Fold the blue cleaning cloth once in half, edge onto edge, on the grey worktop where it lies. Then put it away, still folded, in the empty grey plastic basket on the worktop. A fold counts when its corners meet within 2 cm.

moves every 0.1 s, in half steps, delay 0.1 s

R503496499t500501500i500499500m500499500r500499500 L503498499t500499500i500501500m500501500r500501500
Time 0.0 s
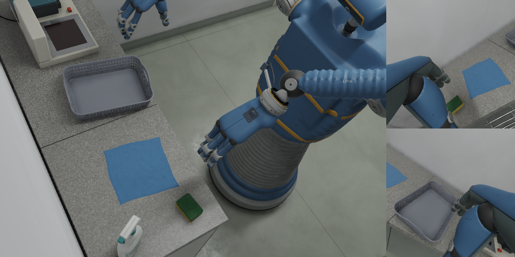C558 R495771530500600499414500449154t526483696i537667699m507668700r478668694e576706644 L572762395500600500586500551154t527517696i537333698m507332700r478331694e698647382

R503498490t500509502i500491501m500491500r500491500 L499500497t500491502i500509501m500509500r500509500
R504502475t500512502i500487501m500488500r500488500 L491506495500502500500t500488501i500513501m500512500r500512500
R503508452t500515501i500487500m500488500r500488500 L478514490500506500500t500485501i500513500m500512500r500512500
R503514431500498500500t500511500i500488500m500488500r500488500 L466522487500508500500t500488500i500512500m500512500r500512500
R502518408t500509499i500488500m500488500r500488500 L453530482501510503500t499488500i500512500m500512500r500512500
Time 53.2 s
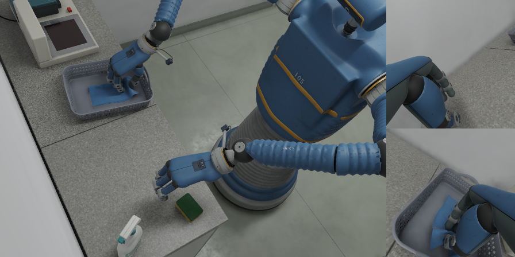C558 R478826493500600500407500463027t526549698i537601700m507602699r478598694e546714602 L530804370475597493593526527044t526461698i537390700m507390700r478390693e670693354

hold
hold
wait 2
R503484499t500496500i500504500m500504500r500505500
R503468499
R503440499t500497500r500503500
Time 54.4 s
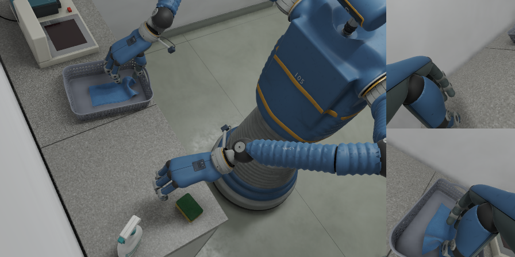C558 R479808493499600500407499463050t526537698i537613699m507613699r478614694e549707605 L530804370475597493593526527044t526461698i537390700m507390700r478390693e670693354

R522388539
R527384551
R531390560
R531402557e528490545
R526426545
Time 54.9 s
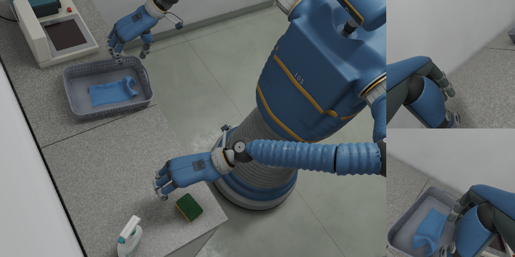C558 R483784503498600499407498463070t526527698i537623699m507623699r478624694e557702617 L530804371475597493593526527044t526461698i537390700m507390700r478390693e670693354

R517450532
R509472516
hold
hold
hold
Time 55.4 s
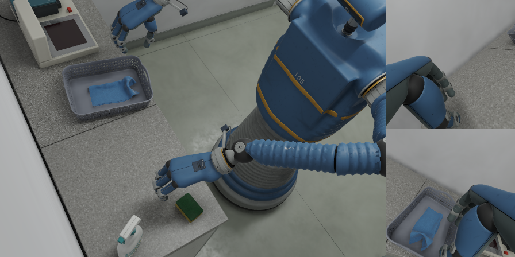C558 R485776508500600500407499463070t526527698i537623699m507623699r478624694e561701623 L530804370475597493593526527044t526461698i537390700m507390700r478390693e670693354

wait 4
R505494498
hold
hold
L498498508501504498500
R503496499 L490498519499510497500
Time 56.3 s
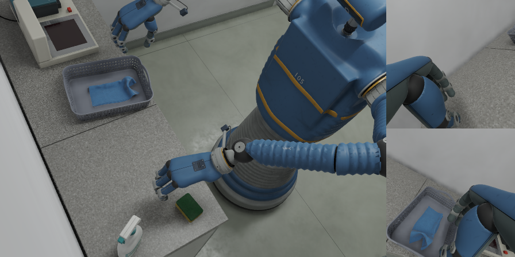C558 R486776508500600500407500463070t526527698i537623699m507623699r478624694e561701623 L530804370475597493593526527044t526461698i537390700m507390700r478390693e670693354

L480500537499518493500
L474502549498522492500
L466500559498526490500
L464500563498528490500
L470502561500526491500
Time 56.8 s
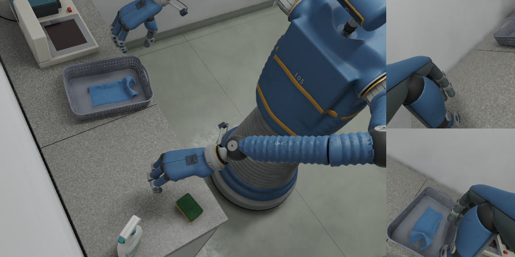C558 R485776508500600500407500463070t526527698i537623699m507623699r478624694e561701623 L525805378480598496597521515044t526461698i537390700m507390700r478390693e663688362

L479498548499520493500e426462604
L482496534497512496500e446486571
L482492525498510499500e471520516
L483496523498510499500e486550475
L486498522499510497500e494568452
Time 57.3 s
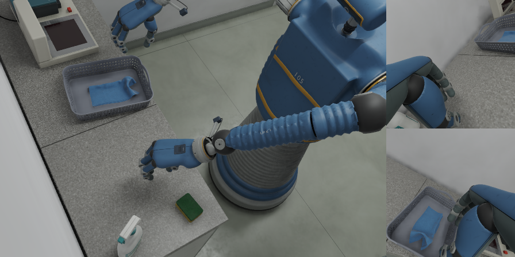C558 R486776508500600500407500463070t526527698i537623699m507623699r478624694e561701623 L519805388485599498599515499044t527461698i537390700m507390700r478390693e651680380

L488500523499510497500e496574448
L481500535500516496500
L470502556501524494500
L459502573500532491500
L451504583501536489500
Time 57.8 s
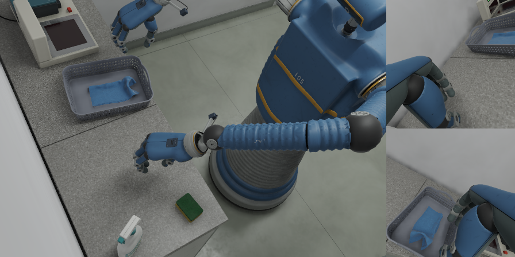C558 R486776508500600500407500463070t526527698i537623699m507623699r478624694e561701623 L515806395490599498599510489044t527461698i537390700m507390700r478390693e650693370

L453504579501536489500
L457504572502532492500
R504496500 L466502559501526494500
L475500546501520498500
L487498529500512500500
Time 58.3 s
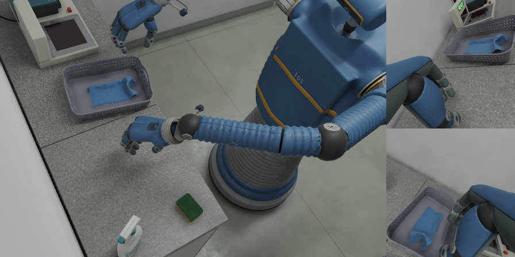C558 R485776508500600500407500463070t526527698i537623699m507623699r478624694e561701623 L505807411500600500593500464044t527461698i537390700m507390700r478390693e638714375

hold
R504496497
R504496497
hold
hold
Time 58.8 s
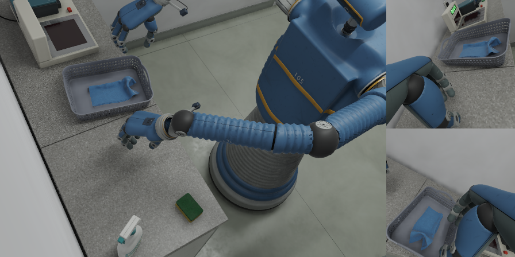C558 R486776508500600500407500463070t526527698i537623699m507623699r478624694e561701623 L502808415500600500591500459044t527461698i537390700m507390700r478390693e635717378

R504508493500498500500t500510500i500492500m500492500r500491500 L504496502
R501520485500496500500t500514500i500489500m500488500r500488500
R501546469500490500500i500489500m500488500r500488500
R499566456500486500500t500501500i500499500m500500499r500496500
R500586445499482502500t501509498i500496499m500499499r500498500
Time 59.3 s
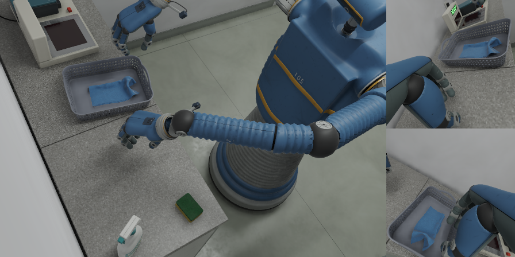C558 R485779506500600500408500461047t526539698i537612699m507612700r478612694e559701621 L502808415500600500591500459044t527461698i537390700m507390700r478390693e635717378

R496596439499482502500t500499500i500500501m500499500e460530447
R496600439499482502500t501507499i500495500m500495500
R497600442497482501500t501515497i500490498m500493499 L504496500
R499590454496486503500t500499501i500498500m500501501
R502582467496490503500t499492502i500503501m500501501
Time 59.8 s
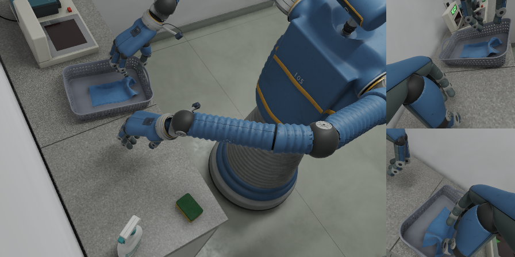C558 R484800493501600502414502448033t527548696i537606699m507608699r478610694e552705610 L502808415500600500591500459044t527461698i537390700m507390700r478390693e635716378

R503574481e477540472
R503568490496498503500 Le489530508
R504568497t500499500
R503566499
R504558500
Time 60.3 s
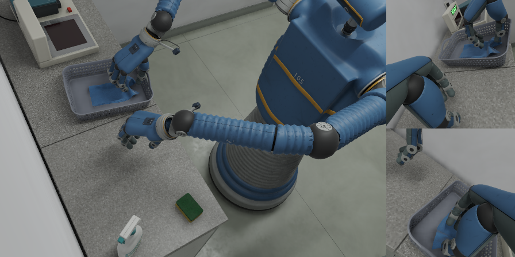C558 R484817489501600501417501444042t526541698i537609700m507609700r478610694e548711605 L502808415500600500591500459044t527461698i537390700m507390700r478390693e635717377

R504544500499500502500
R504522500
R504508502
hold
Rt500504500i500496500m500496500r500496500
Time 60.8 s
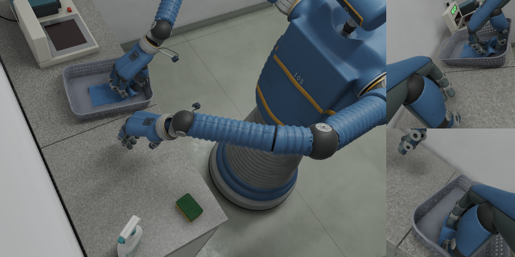C558 R484826489500600500417500444042t526541698i537609700m507609700r478610694e547715604 L502808415500600500591500459044t527461698i537390700m507390700r478390693e635718377

Rt500505500i500495500m500495500r500495500
R503496499i500495500m500495500r500495500
Rt500504500i500495500m500495500r500495500
Rt500503500i500495500m500495500r500495500
Rt500504500i500495500m500495500r500495500
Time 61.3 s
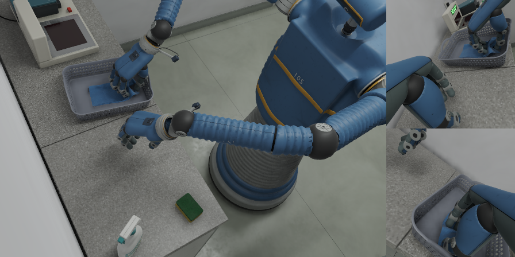C558 R484826489500600500417500444031t526546698i537603700m507603700r478604694e547715604 L502808415500600500591500459044t527461698i537390700m507390700r478390693e635718377

Rt500504500i500495500m500495500r500495500
Rt500504500i500495500m500495500r500495500
Rt500504500i500495500m500495500r500495500
Rt500504500i500494500m500495500r500495500
Rt500504500i500494500m500495500r500495500
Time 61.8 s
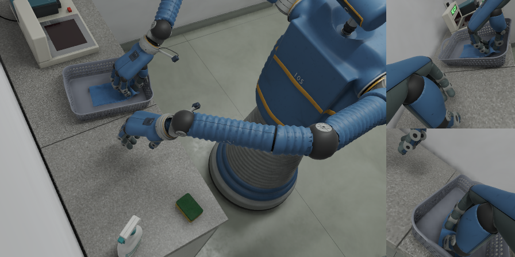C558 R484826489500600500417500444016t527552698i537595700m507594700r478595694e547715604 L502808415500600500591500459044t527461698i537390700m507390700r478390693e635718377

Rt500504500i500494500m500495500r500495500
Rt500504500i500494500m500495500r500494500
Rt499504500i500494500m500495500r500494500
Rt499504500i500493500m500494500r500494500
Rt500505500m500494499r500494500
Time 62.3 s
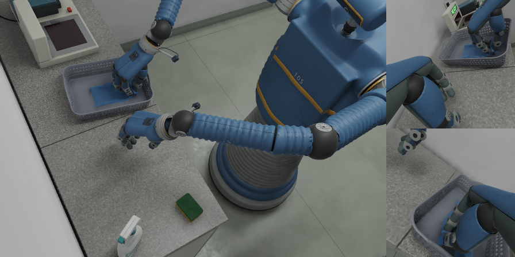C558 R484826489500600500417500444002t527559698i537585700m507586700r478586694e547715604 L502808415500600500591500459044t527461698i537390700m507390700r478390693e635718377

Rt500506500
Rt500504500i500496499
Rt501512496i500491497m500497499
Rt502522492i499485494m500494497
Rt503530488i498480492m501492496
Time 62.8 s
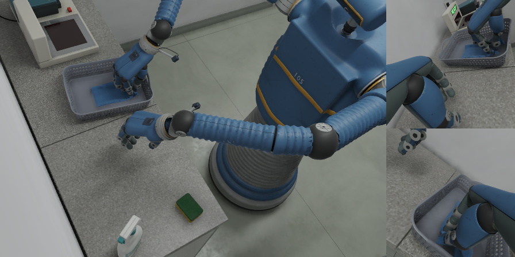C558 R484826489500600500417500444000t526560699i537584701m507581699r478581694e547715604 L502808415500600500591500459044t527461698i537390700m507390700r478390693e635718377

hold
hold
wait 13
R503488499503500495500
R504478500508500489500
R503464499515500481500
